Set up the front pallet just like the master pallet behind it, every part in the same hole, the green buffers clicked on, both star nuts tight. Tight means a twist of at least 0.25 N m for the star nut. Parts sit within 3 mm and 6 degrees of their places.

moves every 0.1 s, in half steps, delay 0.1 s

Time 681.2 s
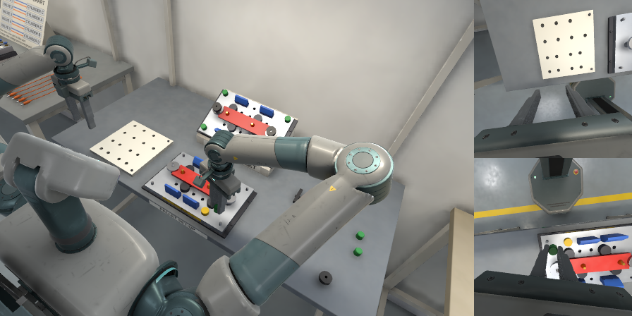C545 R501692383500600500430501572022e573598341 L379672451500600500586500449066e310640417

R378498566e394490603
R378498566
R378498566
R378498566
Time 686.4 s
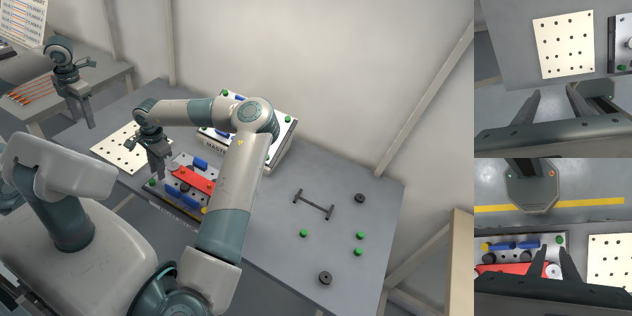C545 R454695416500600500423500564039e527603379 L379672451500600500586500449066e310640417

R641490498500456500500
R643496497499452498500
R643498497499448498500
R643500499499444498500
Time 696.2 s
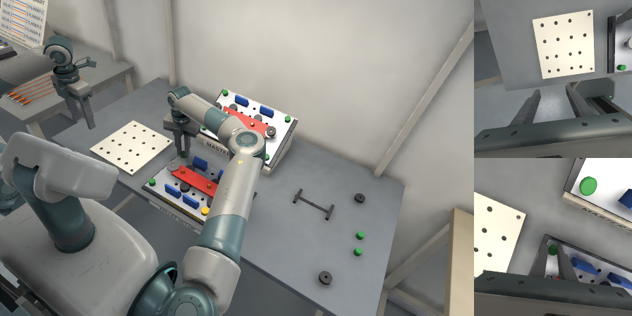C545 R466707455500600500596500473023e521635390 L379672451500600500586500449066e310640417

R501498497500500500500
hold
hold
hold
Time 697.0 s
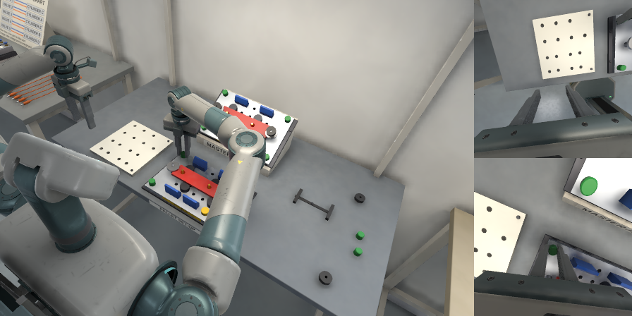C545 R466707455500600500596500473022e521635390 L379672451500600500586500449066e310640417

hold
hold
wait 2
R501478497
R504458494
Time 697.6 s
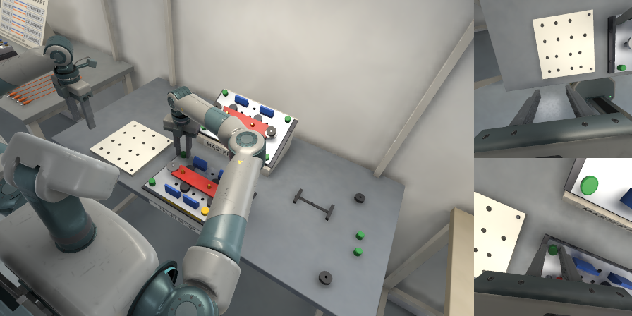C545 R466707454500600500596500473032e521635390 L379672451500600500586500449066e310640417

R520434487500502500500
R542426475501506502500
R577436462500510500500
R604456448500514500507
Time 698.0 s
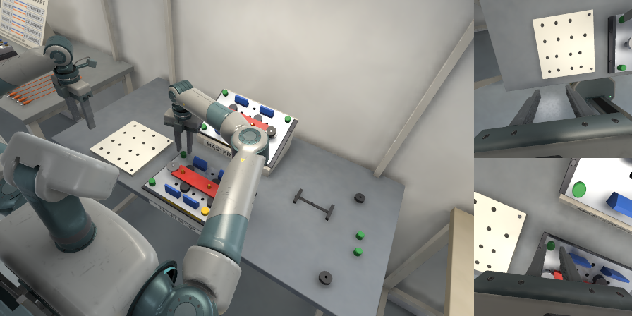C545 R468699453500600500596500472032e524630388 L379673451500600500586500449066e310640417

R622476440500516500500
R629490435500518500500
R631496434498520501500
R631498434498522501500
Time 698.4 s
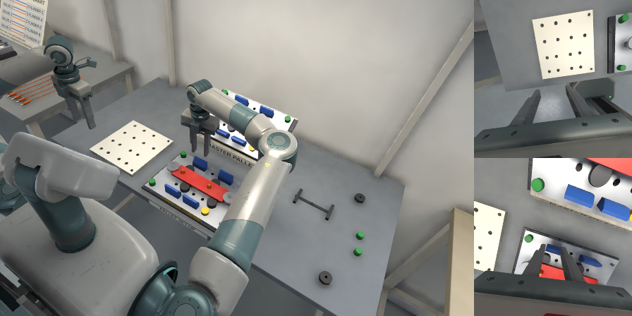C545 R486694445500600501593500464039e543626380 L380672451500600500586500449066e310640417

R631500436498524501500
R631500436498524501500e601498421
R631500434498524501500
R631498434498526501500
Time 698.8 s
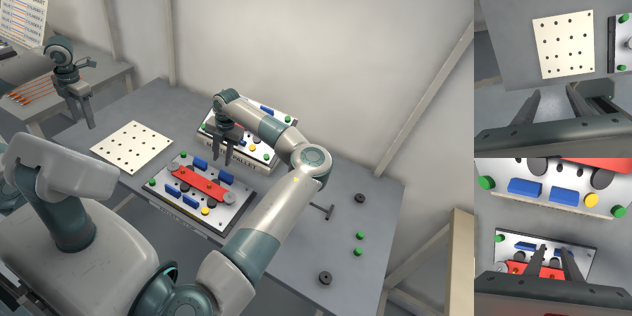C545 R510694434499600501587501451039e565626364 L379672451500600500586500449066e310640417

R631500434497528499500
R631500434499528498500
R631498436499528498500
R631498436500528500500e567504408
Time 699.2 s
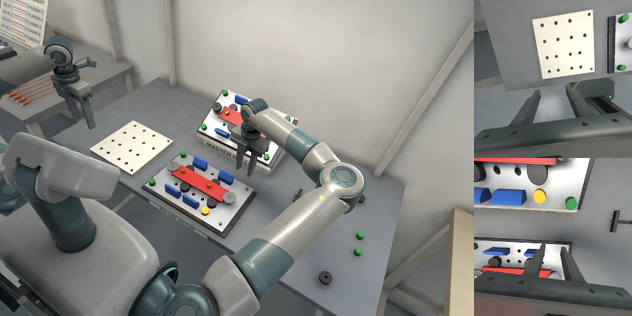C545 R531694424500600501578501438039e579627349 L379672451500600500586500449066e310640417

R633498435500530500500e561502406
R633498434500530500500
R631498434500530500500
R631500434498528501500
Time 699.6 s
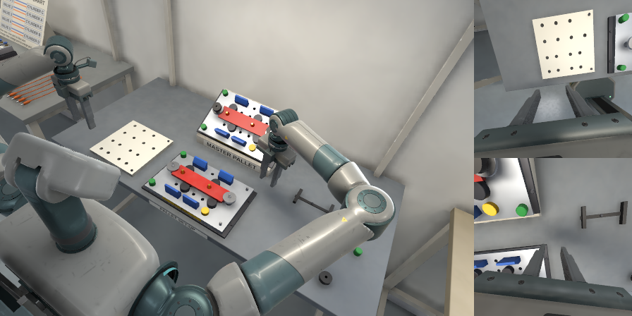C545 R553694413499600501567501426039e589628333 L380672451500600500586500449066e310640417

R631500436497528499500
R631500436497528499500
R631500436499528498500e528506420
R631500434500528500500e525506422
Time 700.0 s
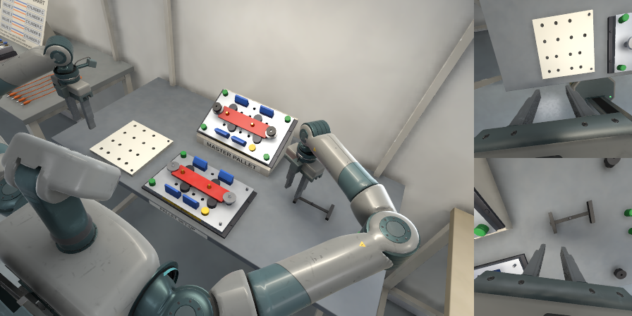C545 R574694404499600500554500416039e595630319 L380672451500600500586500449066e310640417

R633498434500526500500e521506428
R631500434500524500500e518510436
R631500436499524498500e514510437
R631500436499522498500
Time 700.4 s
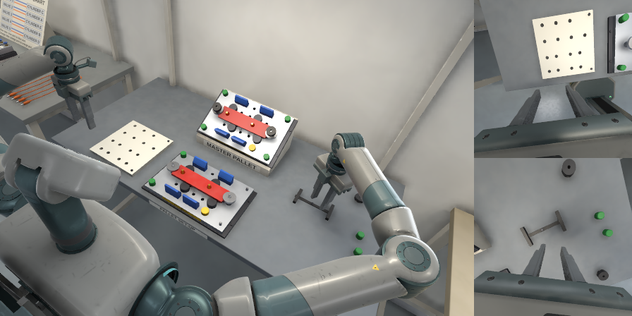C545 R595694393499600500541501409039e599631307 L380672451500600500586500449066e310640417

R631502436499520498500
R630506437499520498500
R619524442501516497500
R604540448501514497500
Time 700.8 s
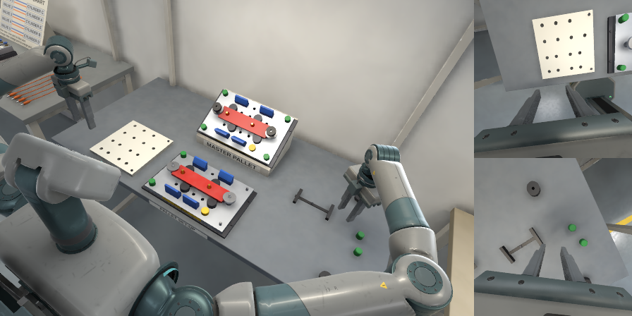C545 R614695385499600500532500405039e600632301 L380672451500600500586500449066e310640417

R575556461499510498500
R550562474499508498500
R524556485
R510542493
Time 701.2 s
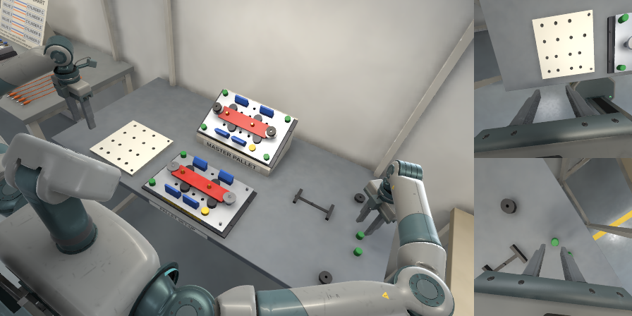C545 R628703378499600500525500403039e601637297 L380672451500600500586500449066e310640417

R503524497
hold
hold
hold
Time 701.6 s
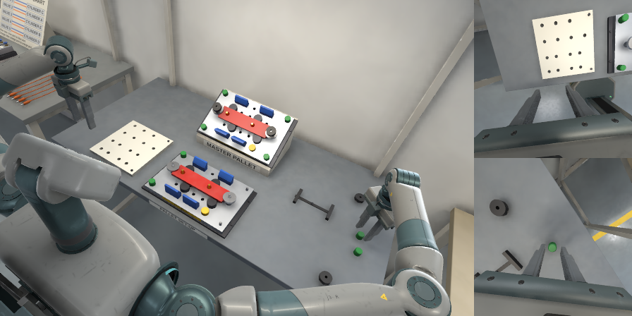C545 R630708377500600500524500403039e601639297 L380672451500600500586500449066e310640417

hold
hold
hold
R497498499
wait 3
R498510501e499498507
R498522501
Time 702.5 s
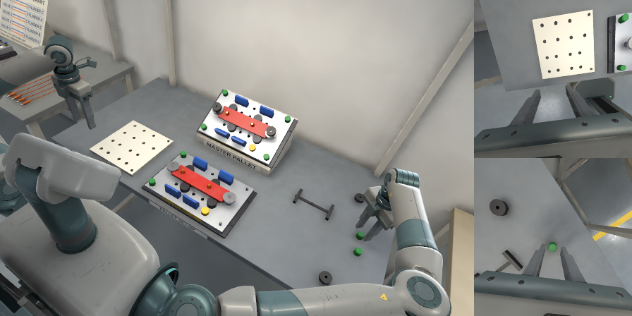C545 R629709377500600500524500403039e601639297 L380672451500600500586500449066e310640417

R500528500
R500524500
R499516498
hold
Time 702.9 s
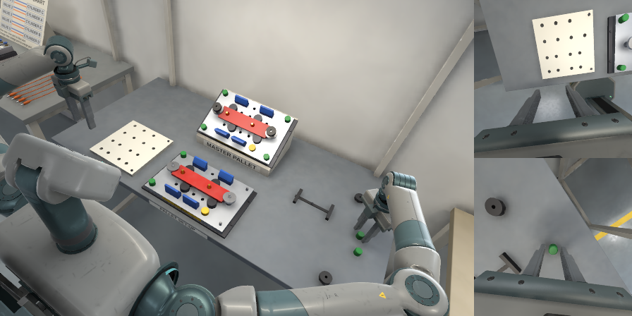C545 R630713378500600500524500403039e601640297 L380672451500600500586500449066e310640417

hold
R499498498502500499460
hold
hold
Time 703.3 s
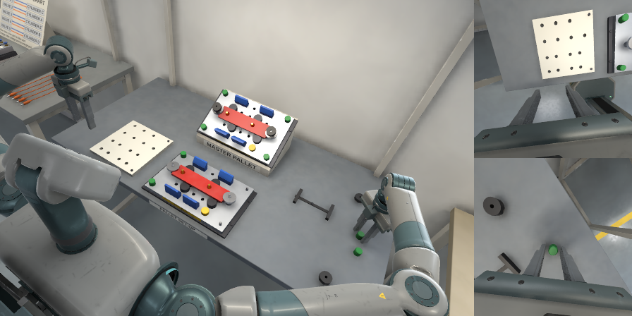C545 R629714377500600500524500403022e601640297 L380672451500600500586500449066e310640417

hold
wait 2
R497480499
R489458500
R467436510
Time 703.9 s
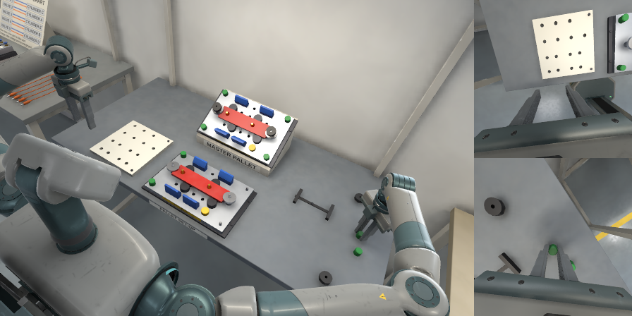C545 R629711378500600501524501403022e601639297 L380672451500600500586500449066e310640417

R437426521
R408432534
R386448543
R374466546499500503500e493474538
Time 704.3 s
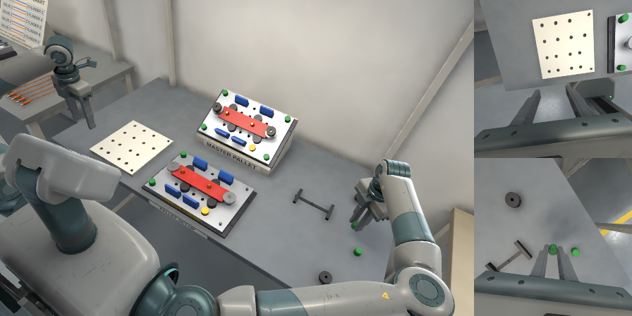C545 R617701382501600501524501403022e601635298 L380672451500600500586500449066e310640417

R368480549e491478545
R367488549
R365494550
R365498550
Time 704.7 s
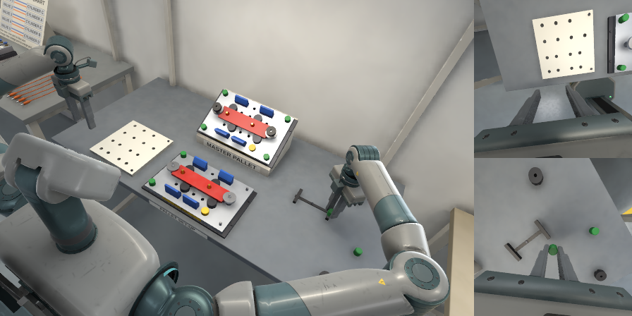C545 R596698391500600500524500403022e599632305 L380672451500600500586500449066e310640417

R366500547
R366498547
R366498547e474484581
R365496550e469482585
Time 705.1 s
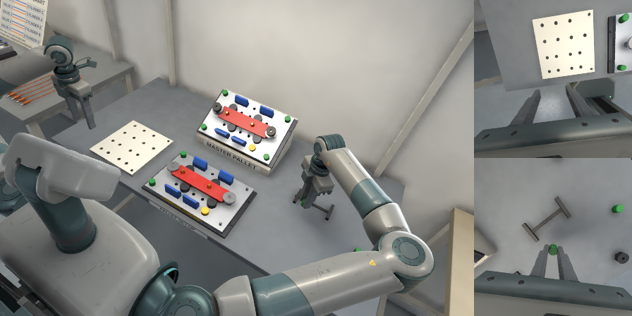C545 R574698399500600500524500403022e596631317 L380672451500600500586500449066e310640417

R367498549
R365498550
R366498547
R372500547
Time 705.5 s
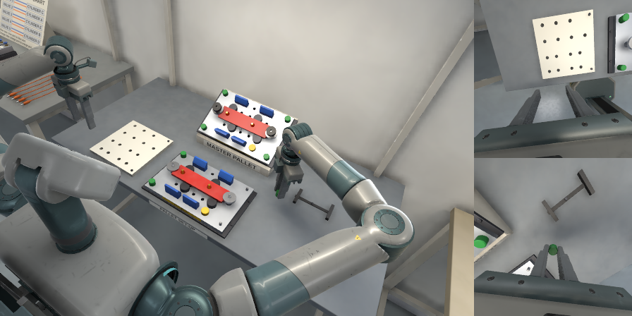C545 R552698408500600500524500403022e590628331 L379672451500600500586500449066e310640417

R381502543
R398504536
R417508530e460498563
R445512519
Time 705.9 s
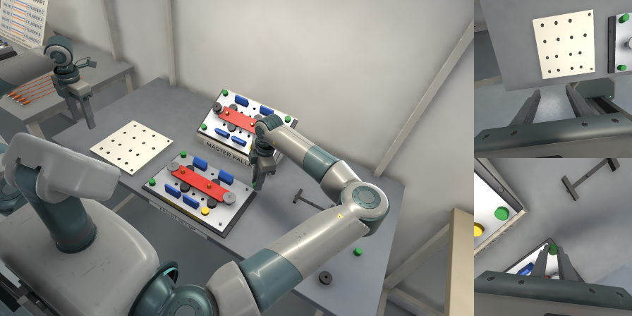C545 R536699414500600500524500403022e584628342 L379673451500600500586500449066e310640417

R469516509
R487514501
hold
hold
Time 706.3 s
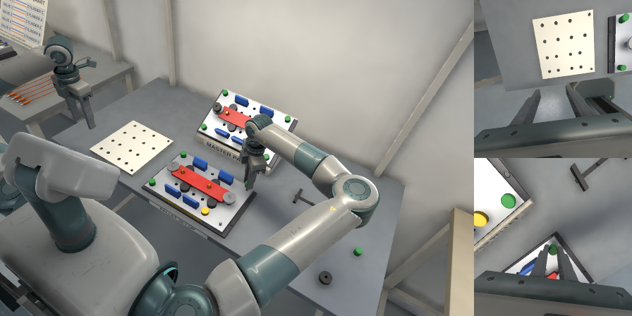C545 R530701416500600500524500403022e581628347 L380672451500600500586500449066e310640417

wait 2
R499500498
hold
R497504499
R499508498
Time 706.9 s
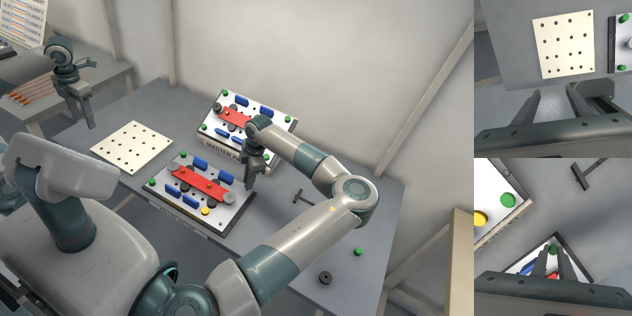C545 R530702416499600500524500403022e581629347 L379672451500600500586500449066e310640417

R499510498
R501512497
R501512497
R501512497
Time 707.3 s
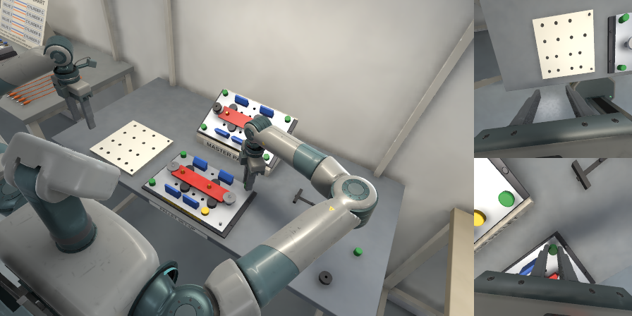C545 R530704416499600500524500403022e581630348 L379672451500600500586500449066e310640417

R501512497
R499512498
R499514498
R499514498
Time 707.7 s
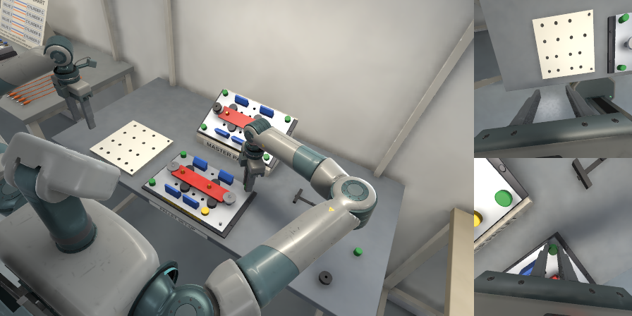C545 R530706416500600500524500403022e581631348 L380672451500600500586500449066e310640417

R499512498
R499512498
R499516498
R499522498
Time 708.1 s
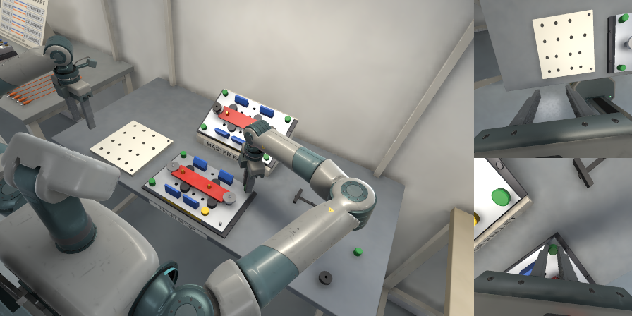C545 R530707416500600500524501403022e581632348 L379672451500600500586500449066e310640417

R499524498
R502500499500500500500
R499498498
hold
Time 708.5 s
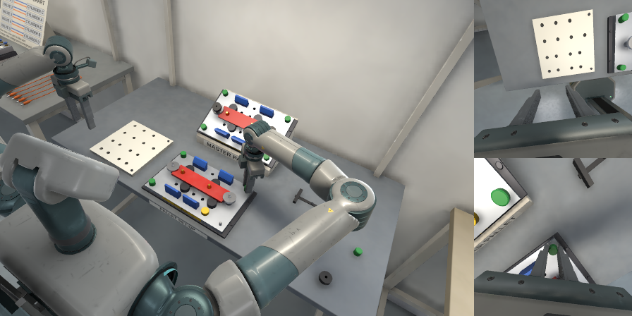C545 R530707416500600501524501403022e581632348 L379672451500600500586500449066e310640417

hold
hold
hold
R499498498500500500510
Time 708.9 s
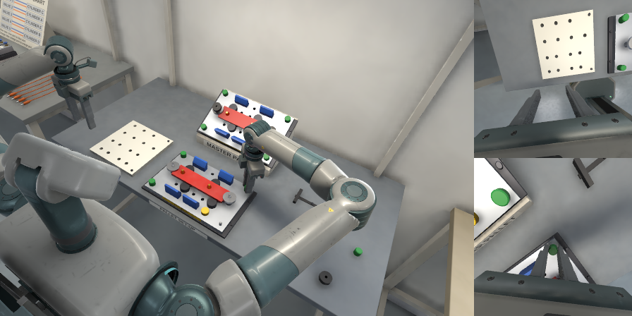C545 R530707416500600500524500403022e581632348 L380672451500600500586500449066e310640417

hold
hold
hold
hold
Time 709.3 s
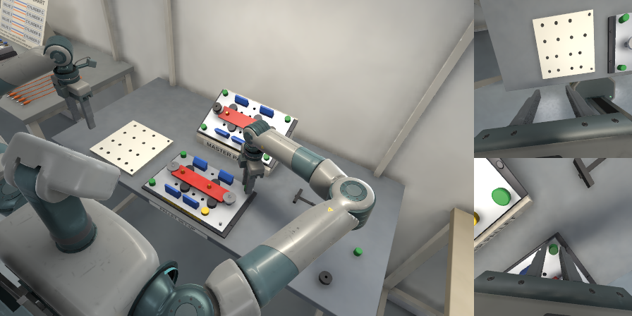C545 R530707416500600500524500403032e581632348 L379672451500600500586500449066e310640417

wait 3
R500500496
hold
hold
R501498497
hold
hold
R501478497
R504462494
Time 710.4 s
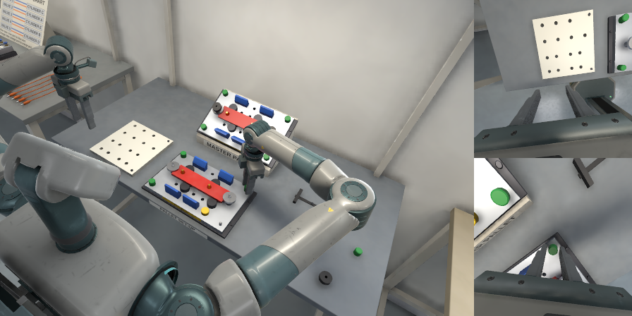C545 R530707416500600500524500403032e581632348 L379672451500600500586500449066e310640417

R524452481500504500500
R552458464500510500500
R586468447500520500500
R609480435500528500507
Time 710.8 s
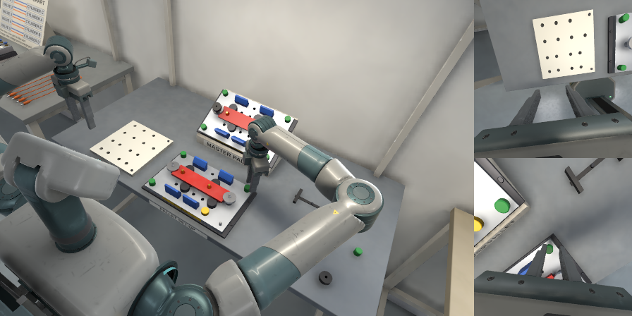C545 R536700412500600500520500402032e585628341 L379673451500600500586500449066e310640417

R623488427500534500500e556500393
R627494425500540500500e551500391
R628496423500544500500e545502389
R628498423498546501500e540508391
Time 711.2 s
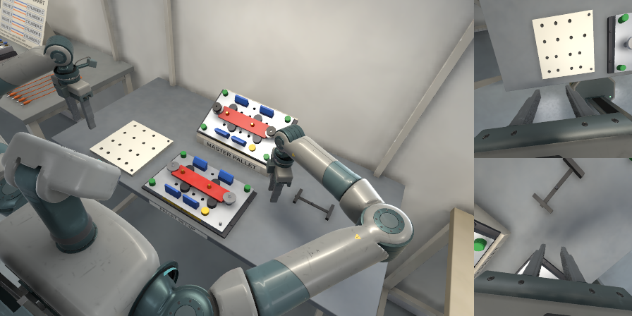C545 R554699402500600501502501400039e592628328 L380672451500600500586500449066e310640417

R630498422498548501500e534514393
R630500422500550500500e528510394
R630500422499550498500
R630500422499550498500
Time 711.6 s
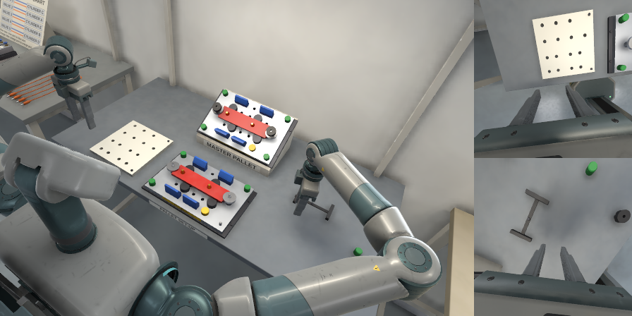C545 R575699390499600500475500403039e598630310 L380672451500600500586500449066e310640417

R630498422499548498500
R630500422500548500500
R628502423500546500500
R626506423500542500500
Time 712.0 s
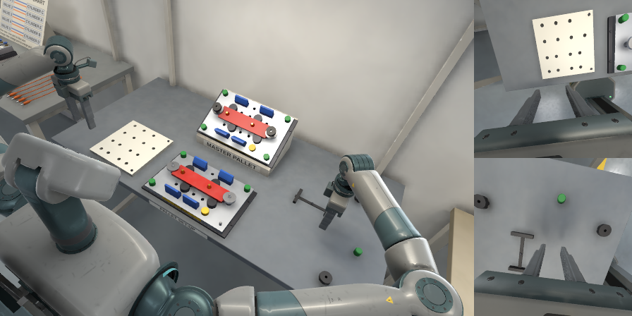C545 R596699378499600501450500414039e601632294 L380672451500600500586500449066e310640417

R621512428499538498500e502512445
R613518433499532498500e501508456
R592528445499524498500
R570538456499516498500
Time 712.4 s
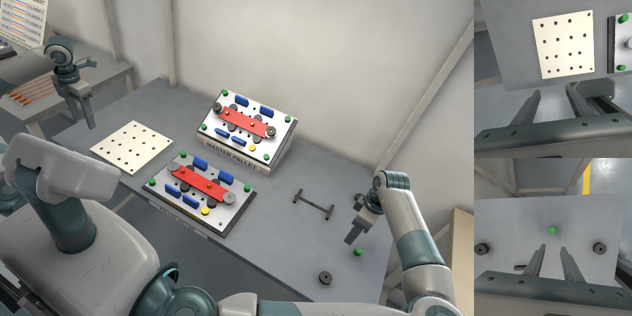C545 R617702365499600500431500427039e601635281 L380672451500600500586500449066e310640417

R543538473499510498500
R523534483
R508520494
hold
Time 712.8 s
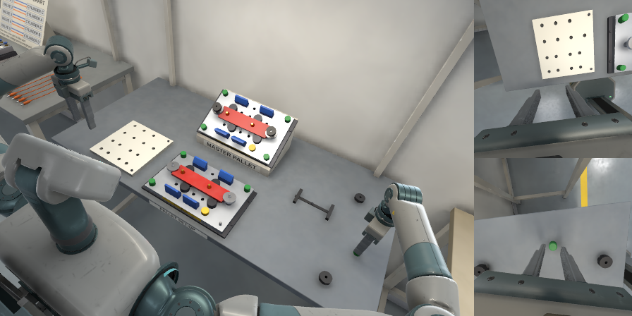C545 R623708362499600500428500430039e601638279 L380672451500600500586500449066e310640417

R499502498
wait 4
R497498499
hold
hold
hold
R497512499
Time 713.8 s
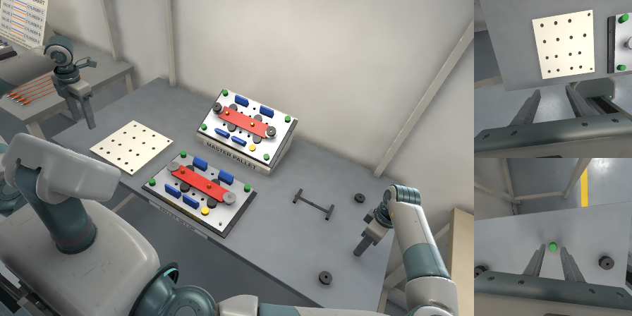C545 R623708362500600500428500430039e601638279 L380672451500600500586500449066e310640417

R497524499
R499532498
R500528500
hold
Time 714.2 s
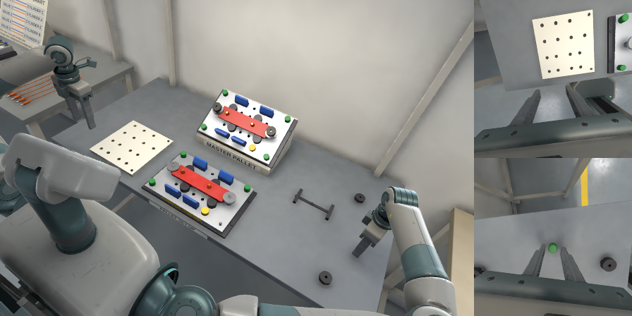C545 R623712362500600500428500430039e601639280 L380672451500600500586500449066e310640417

hold
R499500498
R499498498502500499461
hold
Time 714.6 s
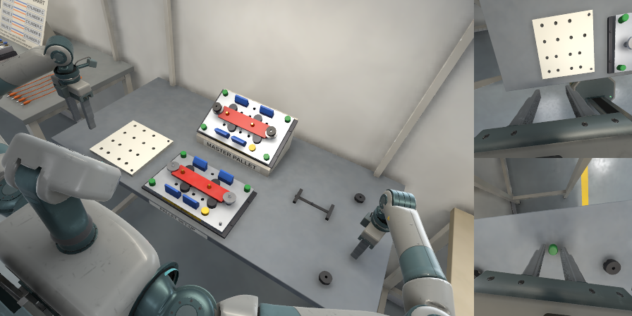C545 R623713362500600500428500430039e601640280 L380672451500600500586500449066e310640417

R499498498
R499498498500500500500
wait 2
R497480499
R489460500
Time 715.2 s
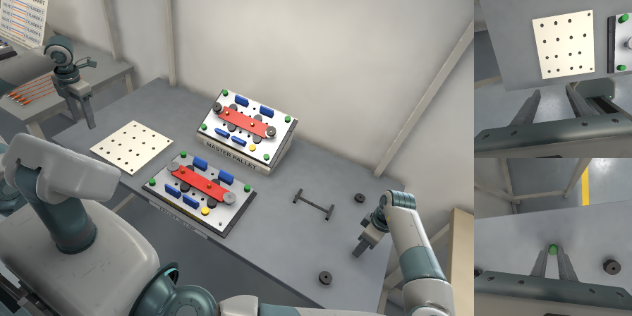C545 R623713362500600500428500430022e601640279 L380672451500600500586500449066e310640417

R465436504
R435426506
R404432509
R381446512e498474505
